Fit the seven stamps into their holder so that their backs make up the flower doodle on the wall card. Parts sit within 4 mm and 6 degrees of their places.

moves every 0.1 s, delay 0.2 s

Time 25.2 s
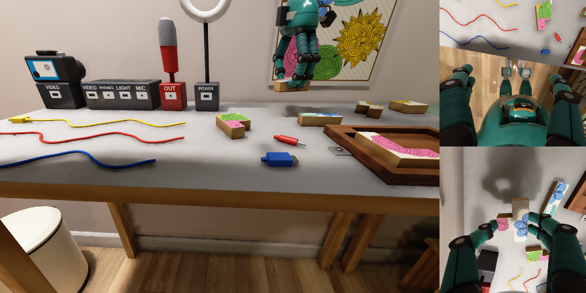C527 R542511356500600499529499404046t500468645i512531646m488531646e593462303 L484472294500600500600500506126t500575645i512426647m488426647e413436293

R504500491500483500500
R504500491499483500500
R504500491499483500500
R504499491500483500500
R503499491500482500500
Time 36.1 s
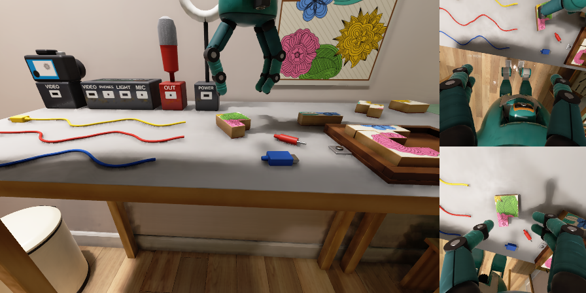C527 R510511330500600500594500535064t500459645i512540646m488540646e582462307 L483471294500600500600500507126t500575645i512426647m488426647e413435293

R499506501
hold
hold
R499504499
R498510499
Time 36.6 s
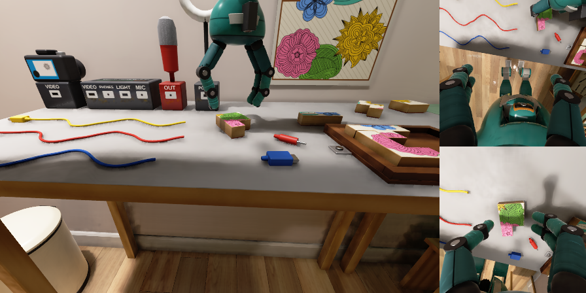C527 R508516331500600500594500535064t500459645i512540646m488540646e579465308 L484470294500600500600500507126t500575645i512426647m488426647e413435293

R498512499
R499511499
R500511499
R501510500
R501506500
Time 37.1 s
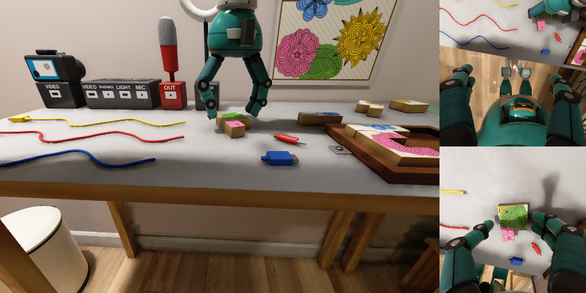C527 R507522330500600500594500535064t500459645i512540646m488540646e578468308 L484471294500600500600500507126t500575645i512426647m488426647e413435293

hold
hold
R501503501
R501505502
R501503502
hold
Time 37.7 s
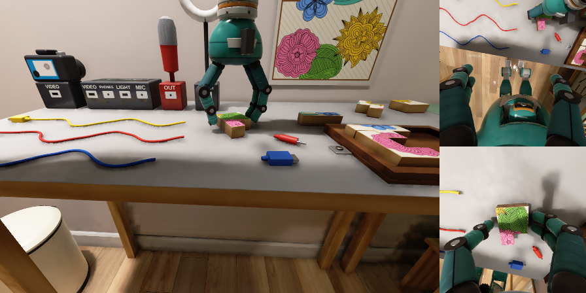C527 R507524330500600500594500535064t500459645i512540646m488540646e579469308 L483471294500600500600500507126t500575645i512426647m488426647e413435293

R500500500
Rt500504500i500496500m500496500
Rt500505500i500495500m500495500
Rt500505500
Rt500505500i500495500m500495500
Rt500505500i500495500m500495500
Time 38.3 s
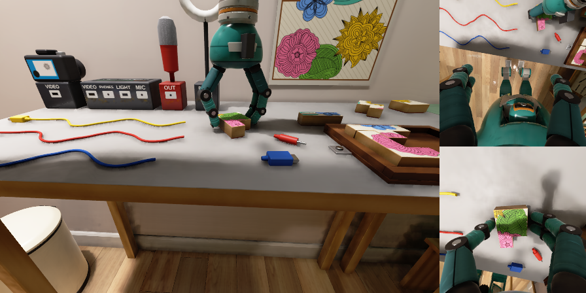C527 R507525331500600500594500535058t500462645i512537646m488537646e579470308 L484471294500600500600500507126t500575645i512426647m488426647e413435293

Rt500505500
Rt500505500i500496500m500495500
Rt500499500i500496500m500501500
Rt500504499i500497500m500497500
Rt500510498i500494499m500493499
Rt500515496i500491498m500490498
Rt500514497
Rt500514497i500490498m500489498
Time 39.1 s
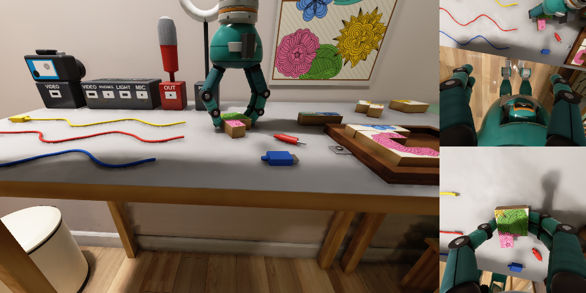C527 R507525331500600500594500535048t500467645i512532646m488532646e579470308 L484471294500600500600500507126t500575645i512426647m488426647e413435293

hold
hold
R500488499
R500476499
R501474499500505500500
R502478498500511500500
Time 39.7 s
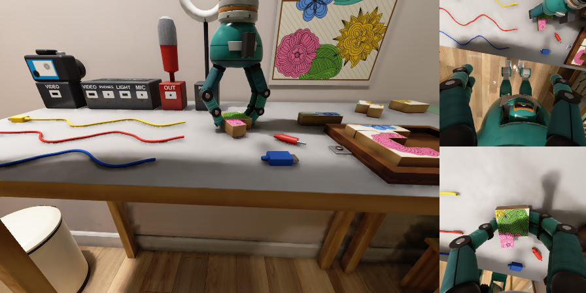C527 R507523330500600500594500535046t500468645i512532646m488532646e579469308 L484471294500600500600500507126t500575645i512426647m488426647e413435293

R506482497500515500500
R510487495499517500500
R514491493500517500500e514492496
R515495491500517500500
R516498490500517500500
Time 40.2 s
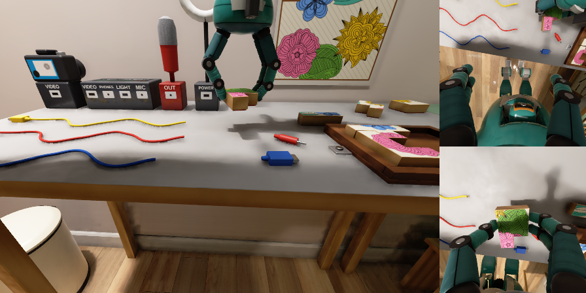C527 R510512329500600500599500515046t500468645i512532646m488532646e581464307 L484471294500600500600500507126t500575645i512426647m488426647e413435293

R517499490499516500500
R517499490499517500500
R517500490500517500500
R517500490500516500500
R517500491499516500500
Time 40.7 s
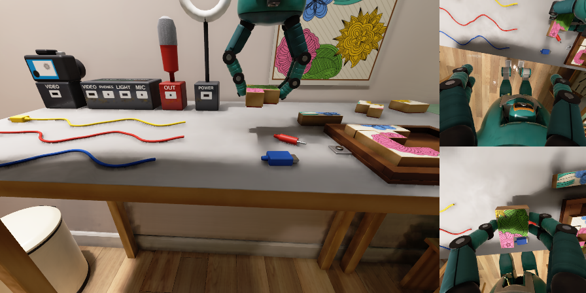C527 R519511324500600500599500483046t500468645i512532646m488532646e591462304 L484470294500600500600500507126t500575645i512426647m488426647e413435293

R516500491499517499500
R517500491500517499500
R517500491500517500500
R517499490500516500500
R517499490500516500500
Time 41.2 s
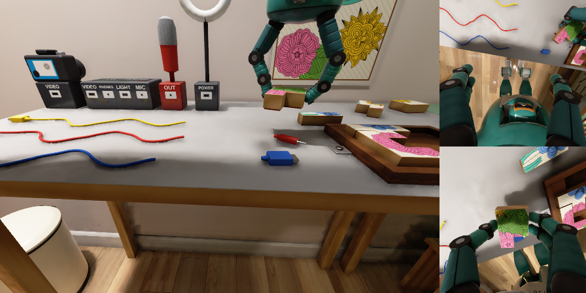C527 R528511319500600500588500453046t500468645i512532646m488532646e600461299 L483471294500600500600500507126t500575645i512426647m488426647e413435293

R518500490500517500500
R518500490499517500500
R518499490499517500500
R517499490500516500500
R517500490500516500500
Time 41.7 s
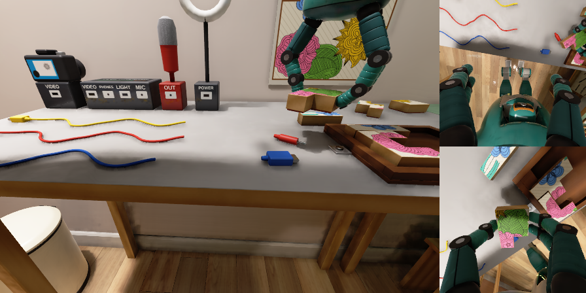C527 R538510313500600500569500427046t500468645i512532646m488532646e609459293 L484470294500600500600500507126t500575645i512426647m488426647e413435293

R517500490500517500500e515490484
R517500490500517500500
R517501490500517500500
R517502490499517500500
R517500490499517500500
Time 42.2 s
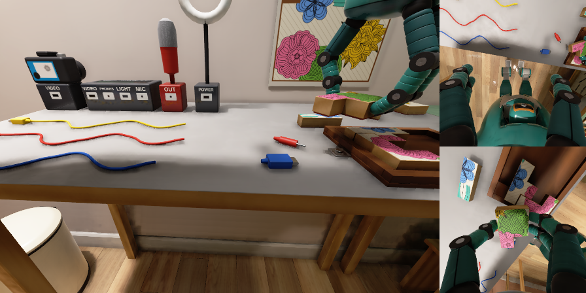C527 R548512307500600501542501409046t500468645i512532646m488532646e619457283 L484472293500600500600500506126t500575645i512426647m488426647e413436293

R516500491500516500500
R517500491500516500500
R518500491500516500500
R518501491500515500500
R519501490500513500500
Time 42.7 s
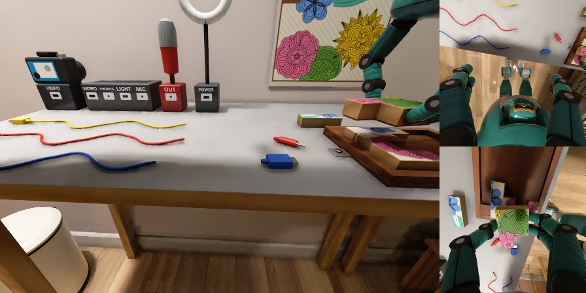C527 R557512302500600500512500401046t500468645i512532646m488532646e626453273 L484472293500600500600500506126t500575645i512426647m488426647e413436293

R520502489500508500500
R521505488
R515513491
R508519495
R503513498
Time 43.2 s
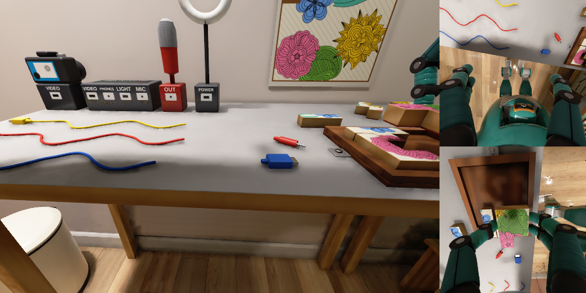C527 R568514296500600500492500400046t500469645i512532646m488532646e632448259 L484472293500600500600500506126t500575645i512426647m488426647e413436293

R501504500
hold
R500500500
hold
R501501500
R503501499499499499500
R502503499
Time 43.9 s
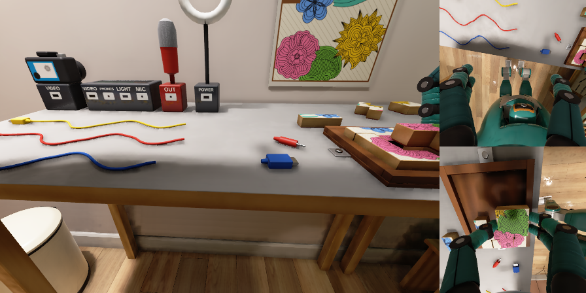C527 R570519295500600500493500400046t500469645i512532646m488532646e633448257 L484472293500600500600500506126t500575645i512426647m488426647e413436293

R501504500
R500505500
R500504500
R500504500
R500504500
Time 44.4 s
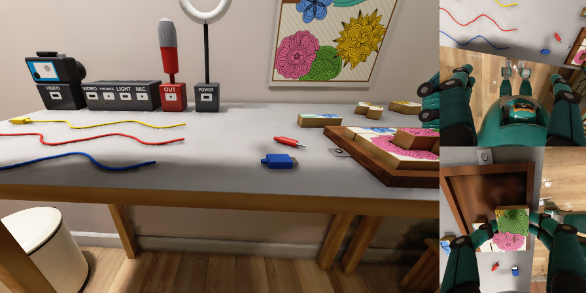C527 R571521294501600499494499400046t500469645i512532646m488532646e633448257 L484472293500600500600500506126t500575645i512426647m488426647e413436293

R500503500
hold
hold
hold
R500501500500501501500
R500502499
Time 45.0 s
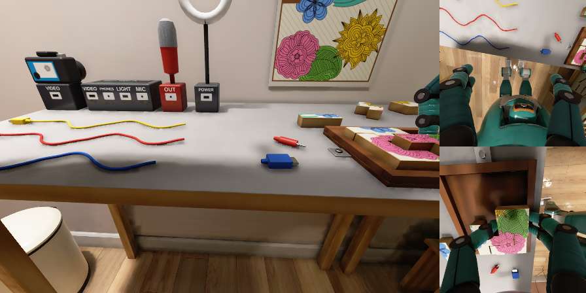C527 R571523294501600499494499400046t500469645i512532646m488532646e633449258 L484472293500600500600500506126t500575645i512426647m488426647e413436293

R500502499
R499502500501500500500
R499502500
R499502499
R500502500
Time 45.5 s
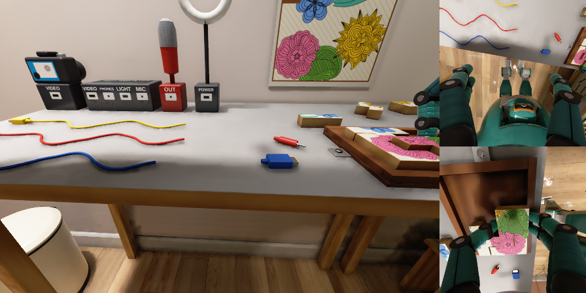C527 R570524294500600500493500400046t500468645i512532646m488532646e634449257 L484472293500600500600500506126t500575645i512426647m488426647e413436293

R500502500
R499501500
R500500500
hold
hold
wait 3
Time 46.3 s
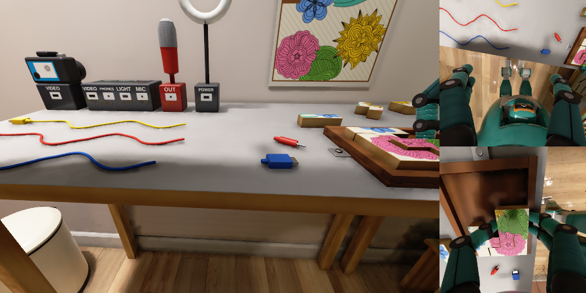C527 R570524294500600500493500400046t500468645i512532646m488532646e633449258 L484472293500600500600500506126t500575645i512426647m488426647e413436293

hold
R499500500
R498500500
R498500500
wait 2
R499500500
R498500500
hold
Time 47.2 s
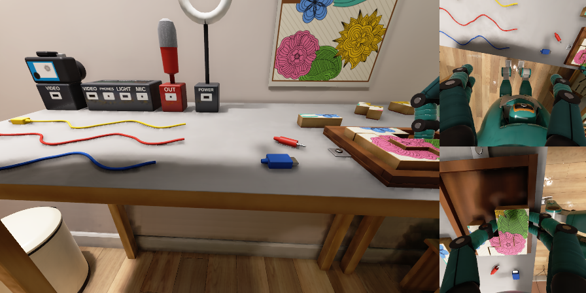C527 R570524294500600500493500400046t500468645i512532646m488532646e633450258 L484472293500600500600500506126t500575645i512426647m488426647e413436293

hold
R498500500
hold
hold
R500500500
hold
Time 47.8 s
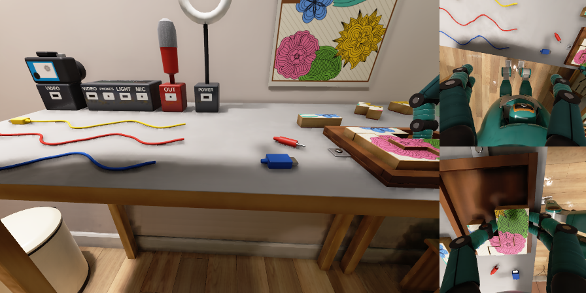C527 R569524294500600500493500400046t500468645i512532646m488532646e633450259 L484472293500600500600500506126t500575645i512426647m488426647e413436293

hold
hold
R500500500
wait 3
Rt500512497i500490498m500490498
Rt500506499i500495499m500495499
Rt500499500i500501500m500501500
Rt500498500i500502500m500502500
Rt500497500i500503500m500503500
Rt500497500i500504500m500504500
Rt500497500
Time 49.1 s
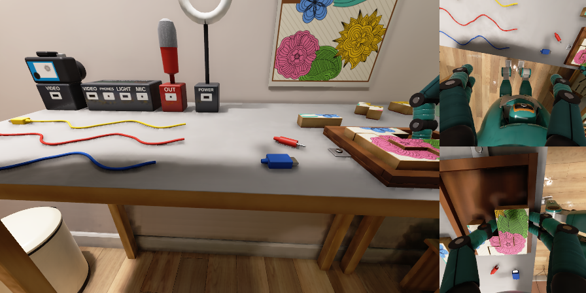C527 R569524294500600500493500400050t500466645i512533646m488533646e633450258 L484472293500600500600500506126t500575645i512426647m488426647e413436293

Rt500497500
hold
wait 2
R500486501
R498472503
R494472510
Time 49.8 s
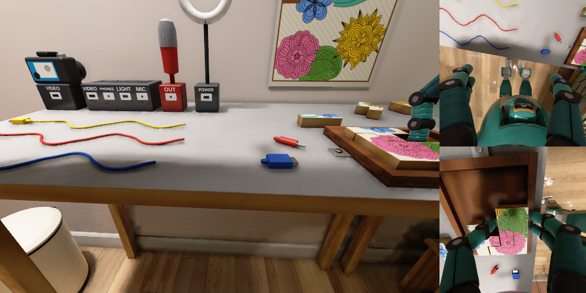C527 R569524294500600500493500400057t500462645i512536646m488536646e633450258 L484472293500600500600500506126t500575645i512426647m488426647e413436293

R489480518t500501500
R486489526t500505500i500497500m500497500
R485495530t500503500
R484499531500499500500t500503500
R483501530t500507499i500494500m500494500
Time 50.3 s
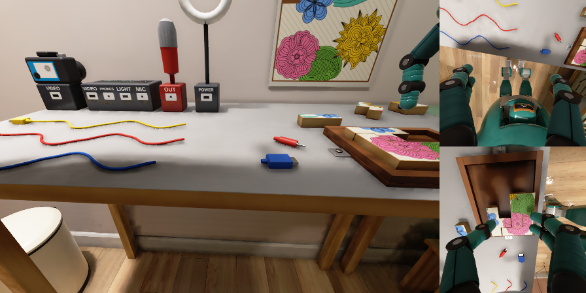C527 R565513302500600500493500400056t500463645i512536646m488536646e630451265 L484472293500600500600500506126t500575645i512426647m488426647e413436293

R483501531t500501500i500499500m500499500
R482501532t500505500i500496500m500496500e479508527
R482500531t500501500
R482500530t500503500
R483502530t500501500i500498500m500498500
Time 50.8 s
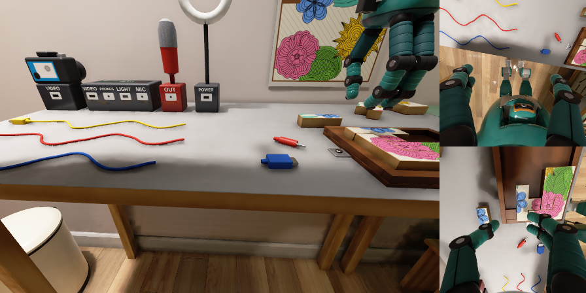C527 R556513319500600499494499400046t500468645i512532646m488532646e620458281 L484472293500600500600500506126t500575645i512426647m488426647e413436293

R484504530t500504500i500497500m500497500
R488513521t500500501i500500501m500500501
R493521512t500499500i500499500m500499500
R497516505t500498500
hold
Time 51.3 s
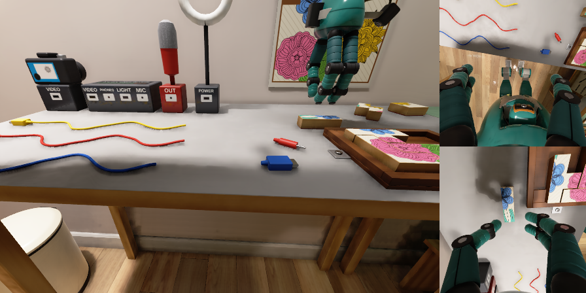C527 R548516334500600499494499400039t500472645i512528646m488528647e609463292 L484473293500600500600500506126t500575645i512426647m488426647e413437293

hold
R500500499
R500501500
R500505501
R501509502
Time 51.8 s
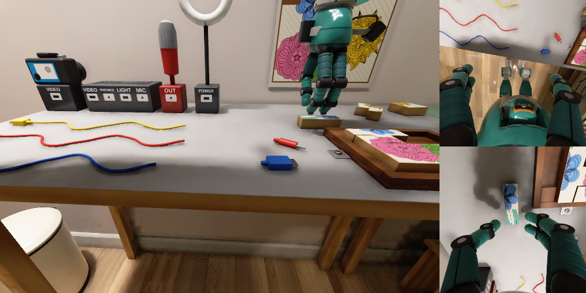C527 R547520335500600500494500400041t500470645i512528646m488528647e608466293 L484473293500600500600500506126t500575645i512426647m488426647e413437293

R501510502
R500510501
R499511500
R500510500
R501506500
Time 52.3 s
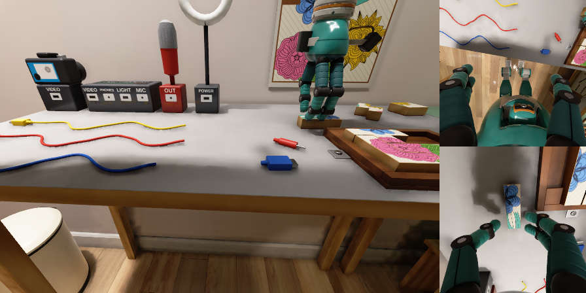C527 R547524336500600500494500400041t500470645i512528646m488528647e608467293 L484473293500600500600500506126t500575645i512426647m488426647e413437293

hold
R500500500
hold
Rt500504500i500496500m500496500
Rt500505500m500495500
Ri500495500
Rt500505500i500496500m500495500
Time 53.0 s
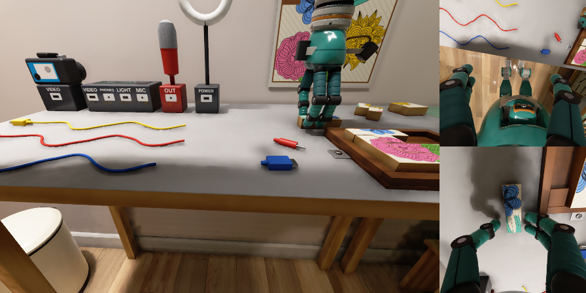C527 R547527336500600500494500400040t500471645i512528646m488528646e608469293 L484473293500600500600500506126t500575645i512426647m488426647e413437293

Rt500505500i500496500m500495500
Rt500505500i500496500m500495500
Rt500505500i500496500m500495500
Rt500505500i500496500m500495500
Rt500499500i500499500m500501500
